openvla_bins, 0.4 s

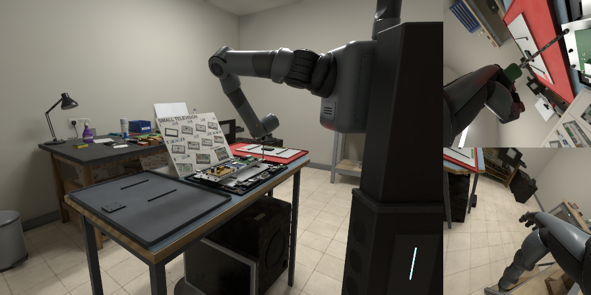R 985 -78 1150, 1 98 22, -20 -21 96, 96, tips 17 -26 116, 31 121 114, 6 122 115, -20 122 111. L 177 -91 1288, -62 -1 79, -79 -3 -61, 0, tips 23 -35 94, 25 -44 67, 6 -39 65, -13 -37 60. Base. Camera 370, -1 -98 -22

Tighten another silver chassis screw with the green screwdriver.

128 128 128 128 128 128 255 128 128 128 128 128 128 128 128 128 128 128 128 128 128 128 128 129 128 0 128 128 128 128 128 128 128 128 128 128 128 128 128 128 128
